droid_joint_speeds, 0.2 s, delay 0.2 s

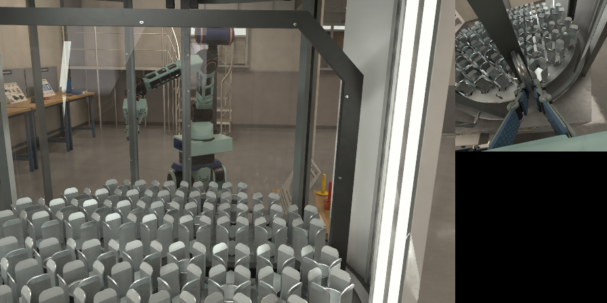R joints 16 38 -70 104 -83 -61 -98, 402 -532 462, 69 -38 -62, -48 -88 0, 13. Torso joints 458. Base. Camera 1937 -1072 779, -81 53 -23, 54 84 2

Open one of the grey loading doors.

[0.78, 0.44, 0.27, -0.92, 0.09, -0.32, 0.20, 0.94, -0.003, 0.000, 0.000, 0.00]
